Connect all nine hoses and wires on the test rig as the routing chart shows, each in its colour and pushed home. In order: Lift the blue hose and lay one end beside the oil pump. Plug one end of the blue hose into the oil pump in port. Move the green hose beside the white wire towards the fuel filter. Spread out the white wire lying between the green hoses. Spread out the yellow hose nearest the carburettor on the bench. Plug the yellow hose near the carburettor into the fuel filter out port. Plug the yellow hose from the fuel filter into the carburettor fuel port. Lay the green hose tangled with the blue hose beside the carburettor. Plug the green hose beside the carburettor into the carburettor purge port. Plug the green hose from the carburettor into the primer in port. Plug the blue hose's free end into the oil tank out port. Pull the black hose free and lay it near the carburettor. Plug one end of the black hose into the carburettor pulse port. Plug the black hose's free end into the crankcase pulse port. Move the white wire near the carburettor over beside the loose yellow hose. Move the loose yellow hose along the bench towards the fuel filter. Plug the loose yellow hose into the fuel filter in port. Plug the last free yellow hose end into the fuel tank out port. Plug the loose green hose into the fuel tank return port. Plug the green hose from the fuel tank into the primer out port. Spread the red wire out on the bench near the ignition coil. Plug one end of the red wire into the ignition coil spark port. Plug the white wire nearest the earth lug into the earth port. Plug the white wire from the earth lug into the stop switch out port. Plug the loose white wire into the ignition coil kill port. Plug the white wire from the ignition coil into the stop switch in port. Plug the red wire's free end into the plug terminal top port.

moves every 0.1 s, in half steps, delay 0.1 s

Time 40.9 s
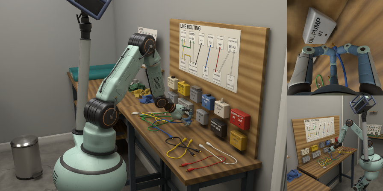C518 R562671661569565532441576473006t500492628i512506632m489500630e496552610

R525500506499484504500m511504495
R519500505500488502500
hold
R502500500i489491490
Rm512505495
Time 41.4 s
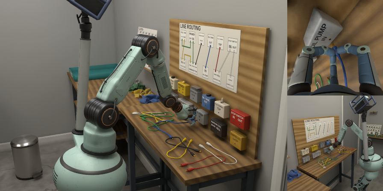C518 R567671662563567539443574466006t500492628i512506632m489500631e499552608

Ri489491489
Rt500500501
hold
hold
R506496499497500503500i488491489m512506495
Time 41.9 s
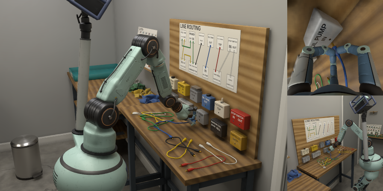C518 R567671662563567539443574466006t500492629i513506632m489500631e499552608

R510494500497500505500
R512494501497500505500
R512496501t500502498i487499493m511497492
R510498502t500504498i490501497m508492494
R505502505m503494497
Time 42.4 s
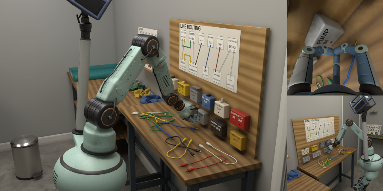C518 R570670663561570537440572464000t500492629i509500628m498506628e499552607

R498500500t500497503i500505503m495499503
Rt500501501i495503500m499497500
Rt500504498i492500496m503495497
Rt500506496i491497494m506495495
hold
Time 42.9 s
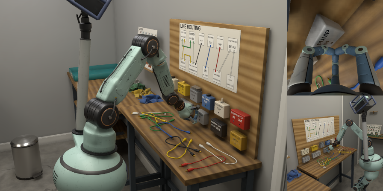C518 R570670663561570537440572464000t500492631i507503630m495504630e500552607

Rt500489503i509507503m489505503
R502500500t500485502i513509502m485508503
R502496500t500486502
R499482498i507505501
R493468496t500496501i503502501
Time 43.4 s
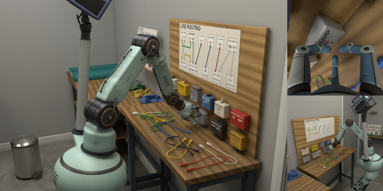C518 R570669663561570537440572464025t500479632i518510632m482510632e500552607

R485460494
R475456492
R460454486t500501500
R450458484t500501500
R456466485
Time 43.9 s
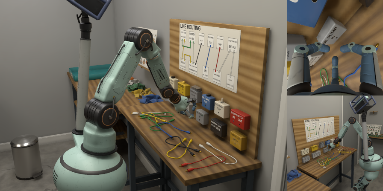C518 R563657660561569538441572464030t500477633i520512633m480512633e492544601

R470476489
R485488494
hold
hold
hold
R499502498504508507500t500499500i501501500m499501500
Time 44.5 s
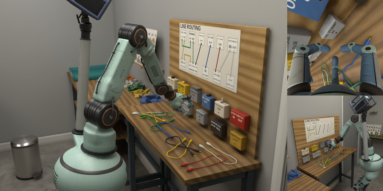C518 R557653658561570537440572464030t500477633i520512633m480512633e485539596

R496504493508516516500
R491506486512528528500
R488506483514536534500t500499500i501500500
R491506487515536532500
R492506490512532528500
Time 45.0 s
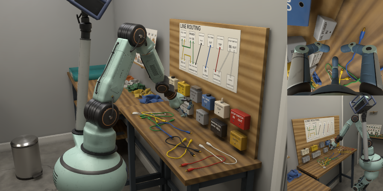C518 R555654656556576533425563480032t500476633i520512633m479512633e485538595

R495504488508530525500
R495504488508530525500
R495506488510536527500
R498504489512542528500
R499504487512546528500
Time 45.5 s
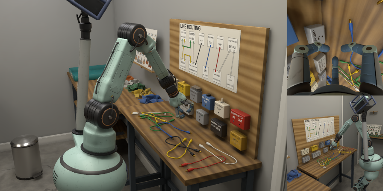C518 R553656652543586526410541515033t500476633i521512633m479513633e485538594

R503500488513556530500
R507500489515564532500
R513500489515568532500
R515500489511570529500
R515498489510570527500
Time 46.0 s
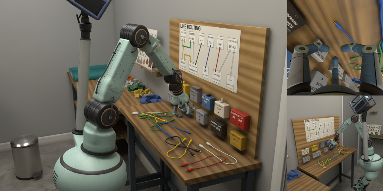C518 R554656649530594518425511565033t500476633i521512633m479513633e488539594

R515498489508570527500
R515498487504570526500
R515498489503572523500
R515502489501572521500
R517504488500572518500
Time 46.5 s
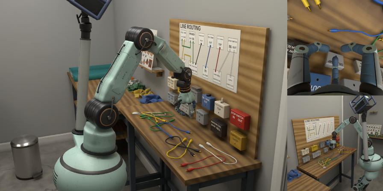C518 R558656646515598509482494598033t500476633i521512633m479513633e493543596

R517508488500574516500
R515510489498572516500
R513512491497566514500
R512512493496556509500
R510508494497540505500
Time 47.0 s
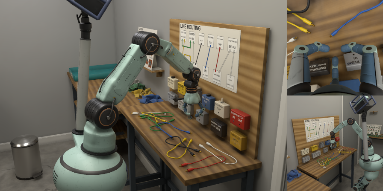C518 R562658643504600503543496590033t500476633i521512633m479513633e500548599

R505506495499526504500
hold
R500500500500502500500
hold
hold
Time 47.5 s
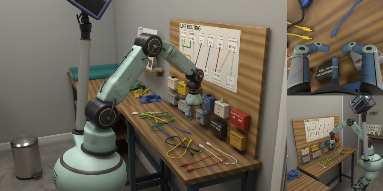C518 R563659641500600500566500575033t500476633i521512633m479513633e503550599

hold
R496514501500502500500
R491530502500504500500
R487546503500504500500
R483556504498506500500
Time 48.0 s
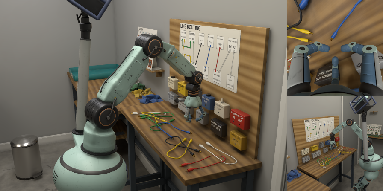C518 R562664642500600500567500574033t500476633i521512633m479513633e503551600

R482560506498506500500
R484556506500506500500
R489546503
R494534501
R498524500
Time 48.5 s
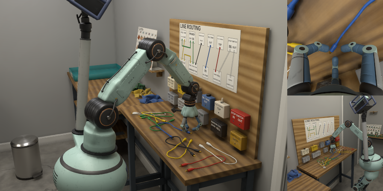C518 R558678643500600499570501571033t500476633i521512633m479513633e506556604

R500518500
R500512500
hold
hold
Rt500506500i495497500m505497500
Rt500502499i498499499m502499499
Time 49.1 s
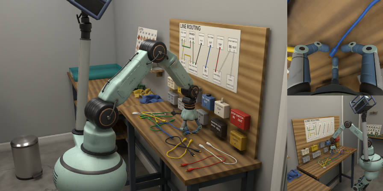C518 R558681643500600500570501571033t500476633i521512633m479513633e508558605

Rt500504498i495497497m505497497
Rt500504500i496498500m504497500
Rt500509501m503498501
Rt500503501m502498502
Rt500498500i496498500
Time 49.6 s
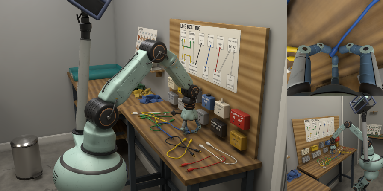C518 R558681643500600500570500571021t500482632i516509632m484509632e508558605

Ri496497500m499500500
Rt500504498i496498498m504497497
Rt500509496i493496494m509495494
hold
Ri495495496
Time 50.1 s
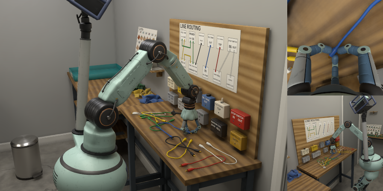C518 R558681643500600500570500571013t500484632i511508632m487508631e508558605

Rm503496498
Rm501496499
Ri496494496
R500498500
R501488496500502500500
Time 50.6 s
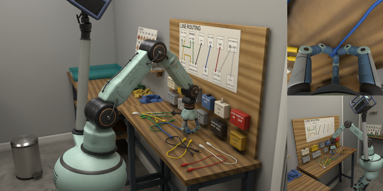C518 R558681643500600500570500571011t500485632i510508631m491508630e508558605

R501476494
R500468490
R499464487500502500500
R499462487
R501464486500502500500t500507496i497494496m500496499
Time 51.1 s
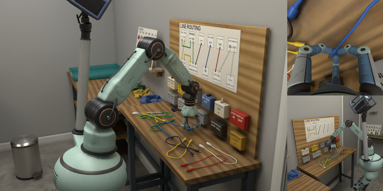C518 R558676641500600500571500570011t500485632i510508631m491508630e505554603

R502464476500504500500
R501466463500508500500
R502476441500510500500
R502488424500512500500m499496500
R500492416
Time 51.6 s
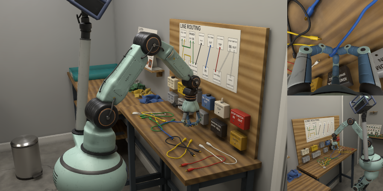C518 R558666632500600500575500566011t500485632i510508631m491508630e501548596

R492490420498500501500
R480492448498480501500
R470496480500460500500t500507495i497493496m499496500
R467498502500450500500t500508494i496493495m500496499
R467500510498448500500t500507495i497493496m499496500
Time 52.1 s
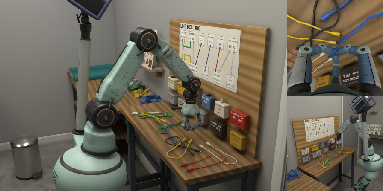C518 R554664616500600500567500574011t500485632i510508631m490508631e497542588

R466500512498450501500
R466500512500450502500
R468500515500450500500
R471500518500450500500
R479502528500450500500
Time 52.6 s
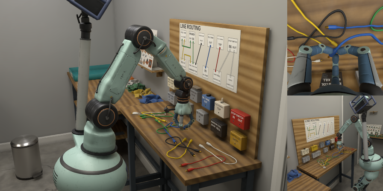C518 R546664619500600500529500596011t500485631i510508631m490507631e492539589

R491506539500450502500
R502510552501450502500
R512512562502450500500
R518514570500450500500
R523516574500452500500
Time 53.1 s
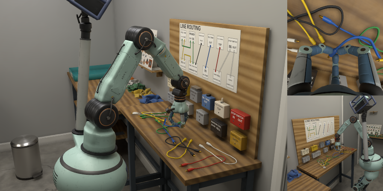C518 R543666631500600500477500597011t500485631i510508631m489507632e494542594

R531520575502460500500
R538526575502470500500t500508495i496492495m501496498
R543532568502484499500t500507496i497493496m500497499
R547534561500498498500t500508495i496492495m501496498
R544536550500504498500i495491495m502496498
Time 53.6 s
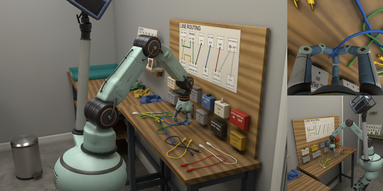C518 R552672651499600500447500585011t500485631i511508631m490507631e502554607

R534534537502506499500t500509494i494491494m503495497
R518530521502506499500
R506524508t500507496i496492495m501496498
R501514502i497493496m499497499
Rt500506497
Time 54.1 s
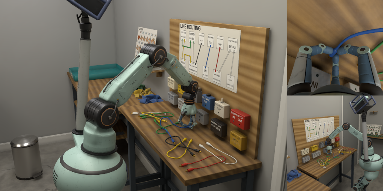C518 R560680659500600500450500587011t500485631i511507631m490507631e509565613

Rt500507496
hold
hold
hold
Rt500504498i498496498m500498500
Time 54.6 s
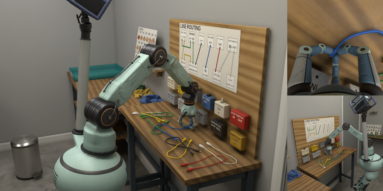C518 R560681659500600500450500587011t500485631i511507631m489508631e509565613

Rt500499500i499500500m501500500
Rt500498500i502501500m498501500
Rt500496500i504502500m496502500
Rt500491500i510504500m491505500
Rt500490501i511504501m492504501
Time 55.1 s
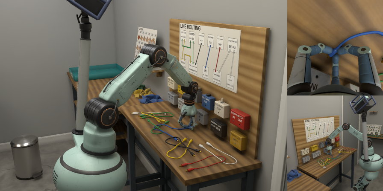C518 R560681659500600500450500587015t500483632i512509632m488508631e509565613

Rt500494501i510504501m494503501
Rt500499500i504501501
Ri500500501m498500501
Ri499499500
R500494500t500501500
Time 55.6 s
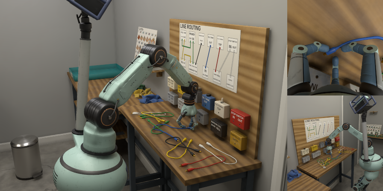C518 R560681659500600500450500587033t500475632i522513633m480512632e509565613

R502482500
R502468500
R502458500
R502450500
R502448500
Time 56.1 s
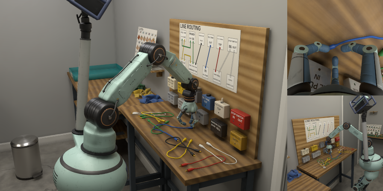C518 R560675659500600501450500587032t500476632i521512632m479512633e507562612

R500454500
R500464500
R500476500
hold
hold
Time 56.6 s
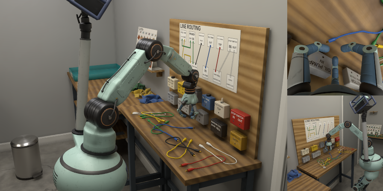C518 R560664659500600500450500587032t500476632i521512632m479512633e504557609

hold
hold
hold
R488494497498494493500i499499499m502499499
R475488494496486483500t500503498i495497497m505497497
R460482495492476471500t500501500i498500500m502499499
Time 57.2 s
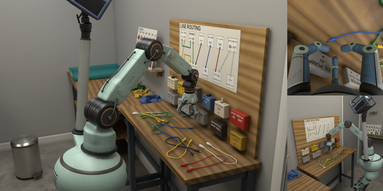C518 R560664659501600500450500586032t500476632i521512632m479512633e503556609

R451480497488466462500t500504499i495498498m505497498
R458482502481456458500t500502502i499500502m500500502
R471488509475450457500t500502499i498498499m502498499
R488498516471448460500t500499501i502501502m499501502
R499506520468448463500t500500501i501500501m499501501
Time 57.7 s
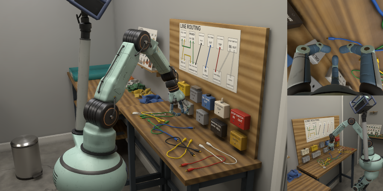C518 R550659659537593494428533561024t500480632i517510632m483510632e488546608

R500516518469454468500t500500501
R494526515469460474500
R493526511476470482500
R492524506484482488500
R496512501491492494500
